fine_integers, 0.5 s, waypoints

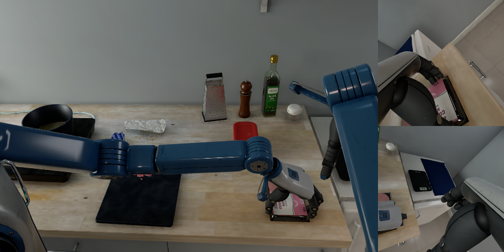R 832 -294 347, 0 0 -100, 100 0 0, 136, tips 21 -15 175, 30 148 177, 6 149 178, -18 150 173, -40 147 146. L 853 -169 23, 9 11 -99, -71 70 1, 110, tips 22 -2 177, 33 -135 179, 8 -131 178, -14 -61 79, -31 -59 72. Camera 151 -539 916, 51 63 -59, 76 -65 -4
83182,-29391,34728,-22209,-22213,22,13630,2127,-1542,17530,2992,14846,17698,564,14916,17795,-1778,14970,17269,-3988,14702,14586,85255,-16924,2346,-11643,27787,1028,11046,2172,-165,17724,3349,-13549,17887,831,-13132,17758,-1440,-6149,7922,-3126,-5933,7190

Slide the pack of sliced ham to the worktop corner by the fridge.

83183,-29294,34785,-22211,-22217,48,13630,2121,-1539,17530,2995,14843,17699,561,14914,17796,-1782,14968,17270,-3990,14700,14588,85523,-17003,2131,-11507,27815,845,9497,2114,-826,17724,3352,-13479,17900,885,-12692,17780,-1462,-6192,7884,-3048,-5884,7224
